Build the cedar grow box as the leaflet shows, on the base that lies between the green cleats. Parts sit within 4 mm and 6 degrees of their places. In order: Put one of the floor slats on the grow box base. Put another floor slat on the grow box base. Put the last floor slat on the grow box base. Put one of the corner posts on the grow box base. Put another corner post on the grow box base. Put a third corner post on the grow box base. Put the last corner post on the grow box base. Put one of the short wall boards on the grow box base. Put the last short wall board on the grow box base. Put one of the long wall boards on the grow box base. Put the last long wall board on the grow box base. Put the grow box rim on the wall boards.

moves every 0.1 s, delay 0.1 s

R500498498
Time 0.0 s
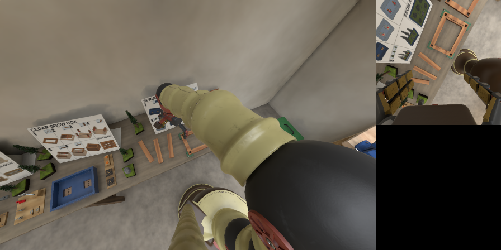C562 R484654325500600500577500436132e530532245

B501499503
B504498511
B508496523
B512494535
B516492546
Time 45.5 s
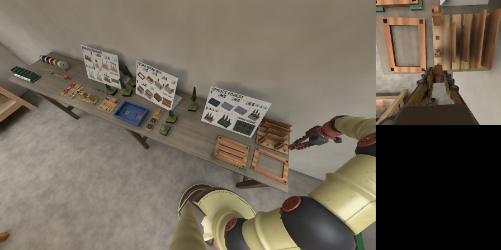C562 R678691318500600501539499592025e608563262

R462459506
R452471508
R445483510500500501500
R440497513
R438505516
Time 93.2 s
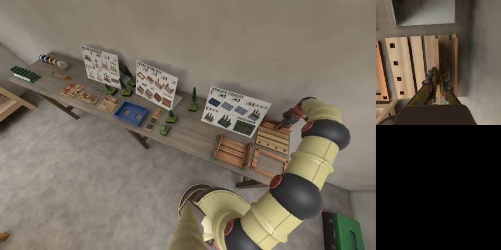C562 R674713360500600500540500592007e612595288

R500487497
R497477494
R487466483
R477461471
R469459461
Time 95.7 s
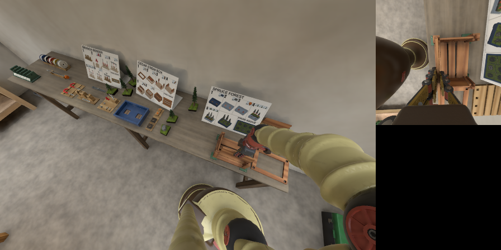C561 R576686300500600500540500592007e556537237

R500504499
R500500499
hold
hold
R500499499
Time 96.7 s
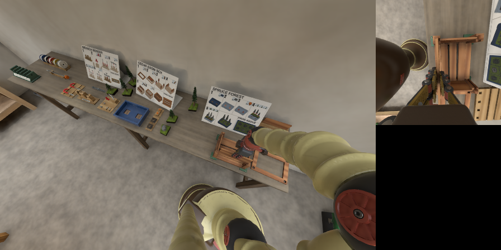C562 R575690300500600500540500592007e556538239

R500503498
R500502498
R500501499
hold
hold
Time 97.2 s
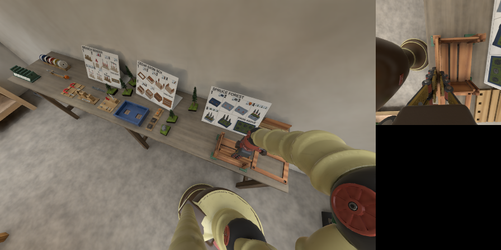C562 R575691300500600500539500592007e556538241

hold
R501503498
R501508498
R500517498
R499524499
R499530499
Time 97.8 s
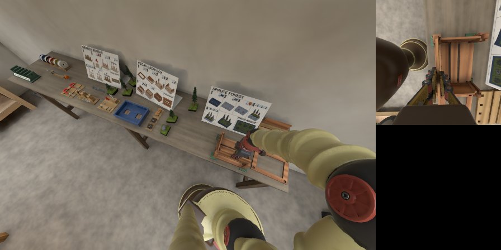C562 R575697300500600500540500592007e558541247

R500529500
R501523499
R501515498
R500508498
R500504499
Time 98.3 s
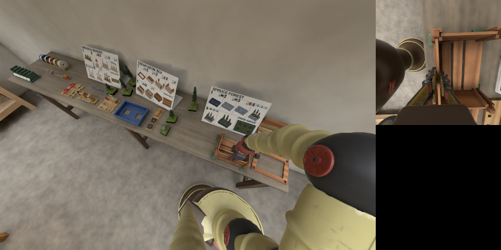C562 R575710300500600500540500592007e561547255

R500501499
hold
hold
R500499499
hold
hold
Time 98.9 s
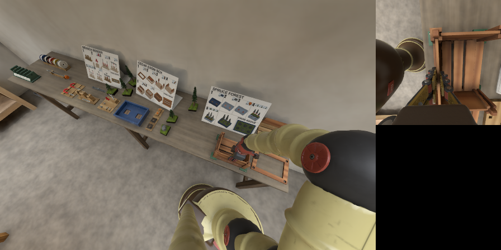C562 R575710301500600500540500592007e561547256

hold
R500498498
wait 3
R500498499500500500517
hold
hold
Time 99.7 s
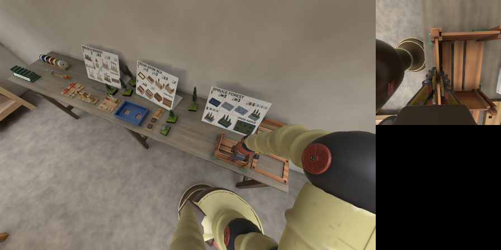C562 R575710300500600500540500592007e561547255

hold
hold
hold
R500497499
R500491499
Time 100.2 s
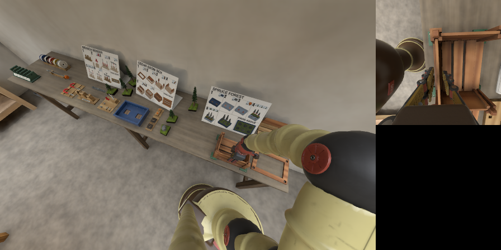C562 R575710300500600500540500592024e561547255

R503483500
R512471506
R524465514500501500505
R538465524
R547471531500500500500
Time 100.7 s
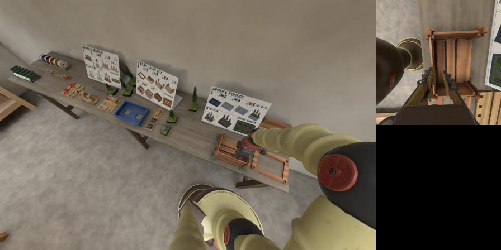C561 R584696307500600501540500592024e562542249

R552473536
R552474536
R554476535500500499497
R556481534
R558486535
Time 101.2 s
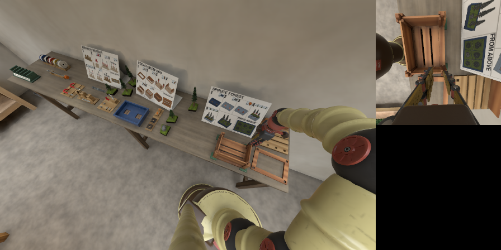C562 R612684325499600500540500592029e573545257

R558492536
R557497537
R556501537
R555506537
R555511536
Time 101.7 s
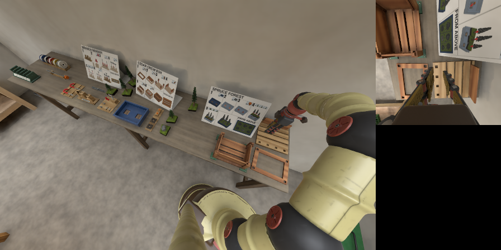C562 R641684344499600500540501592026e589558272

R554515535
R554518534
R552522533
R548526532
R541527528
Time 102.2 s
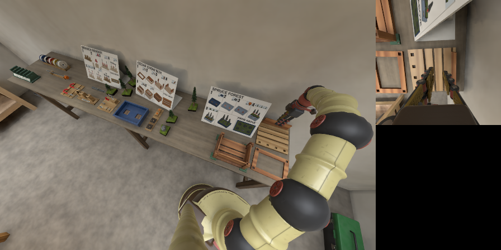C562 R668694362499600499540501592026e607584286

R533528523
R522528515
R512529508
R505526502
R501522499
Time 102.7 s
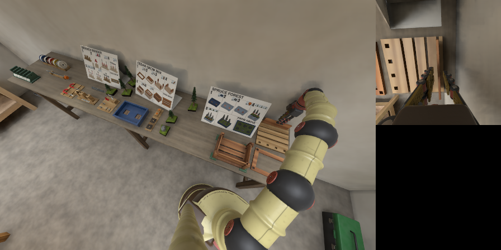C562 R678709369499600500540501592026e614605293

R499513499
R499506499
R499501499
hold
hold
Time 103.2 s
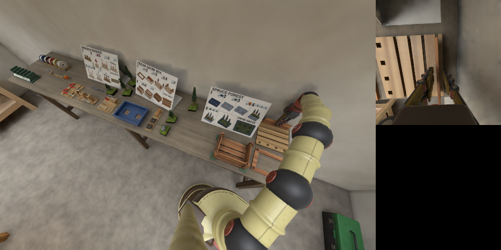C562 R678714370500600500540500592026e614607293

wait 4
R499498497
hold
hold
hold
R499498498500500500474
hold
hold
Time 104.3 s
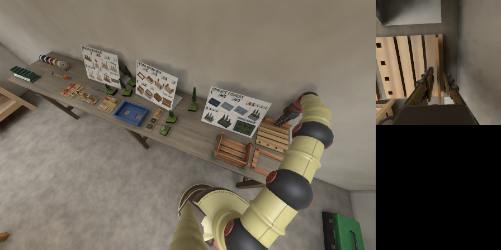C562 R678713369500600500540500592026e614607293

hold
hold
hold
R500498499
hold
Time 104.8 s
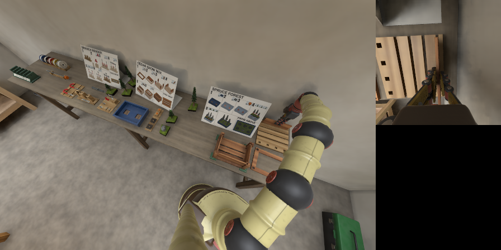C562 R678713369500600500540500592007e614607293

hold
hold
hold
R499491497
R498481497
R493469489
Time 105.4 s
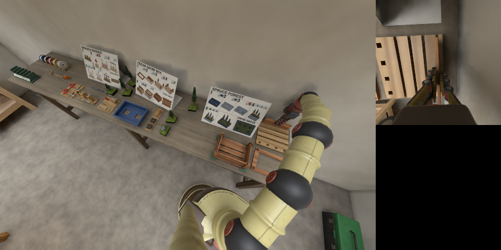C562 R678712369500600500540500592007e614604292

R484461476
R478456464
R473456457
R469461456
R465465459
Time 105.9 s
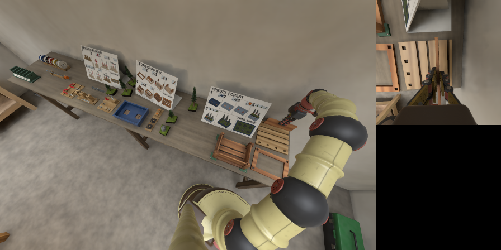C562 R668693355501600502540498592007e604574279

R458472464
R451478470
R444486477
R438491482
R435496486
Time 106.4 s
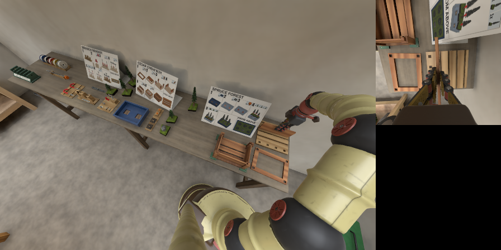C562 R644681340501600501540498592007e587554267

R435498489
R435499491
R435498491
R436499491
R439500493
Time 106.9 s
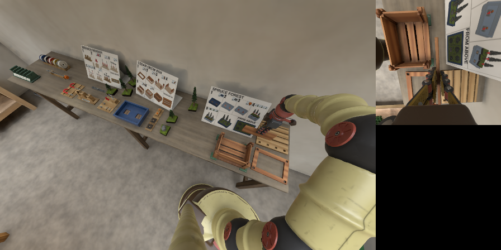C562 R608681335501600501540499592007e571546260

R448504494
R460508496
R475512498
R488514499
R496512500
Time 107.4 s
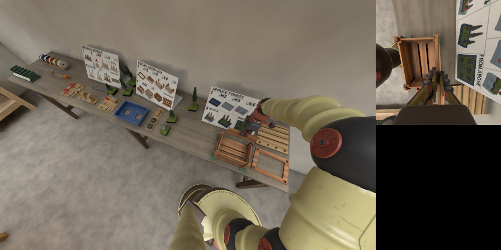C562 R591685333501600500540500592007e565545261

R499506500
R499501499
hold
hold
hold
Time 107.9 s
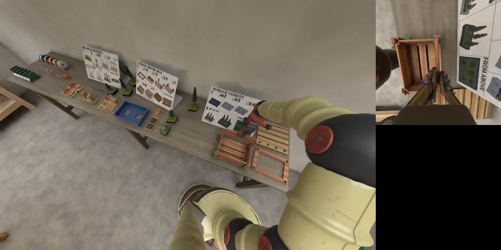C562 R590688333500600500540500592007e565546261

hold
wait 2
R501498499
hold
R501499499
hold
